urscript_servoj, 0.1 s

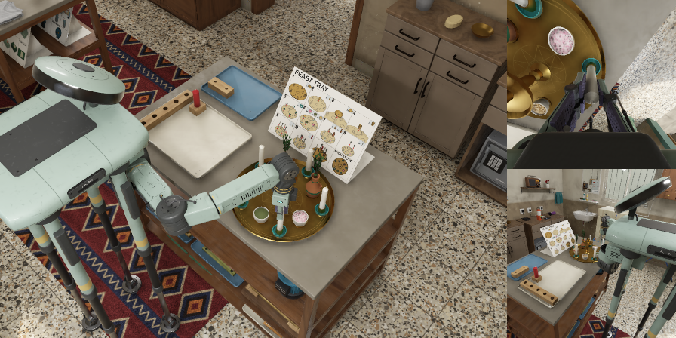R joints 109 102 -81 89 -78 100 -138, 464 -490 939, 0 0 -100, -87 -49 0, 18. Torso joints 621. Base. Camera -315 -1086 2377, 46 43 -78, 69 -73 1
servoj([1.9108, 1.7776, -1.4071, 1.5453, -1.3664, 1.7392, -2.4157])
rq_move(217)
set_torso([0.621])
set_base([0.000, 0.000, 0.0000])

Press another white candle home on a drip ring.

servoj([1.9132, 1.7697, -1.4136, 1.5531, -1.3740, 1.7308, -2.4136])
rq_move(234)
